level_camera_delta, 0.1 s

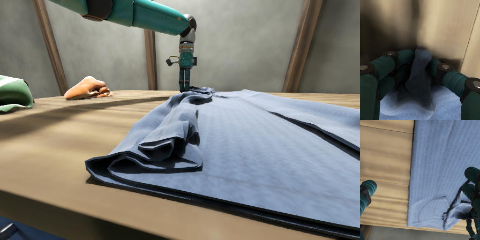R 224 -131 172, 5 97 23, -100 5 3, 109, tips 0 -64 146, 12 62 147, -12 62 147. L 26 42 532, 0 100 0, 21 0 98, 15, tips 0 16 145, 12 -15 146, -12 -17 147. Base. Head 25 18. Camera 879, 0 31 95, 100 0 0

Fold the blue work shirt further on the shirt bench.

R500500501500500500501t500500500i500500500m500500500 L500503500500500500485t500481491i500514494m500515494 B500500500 E500500
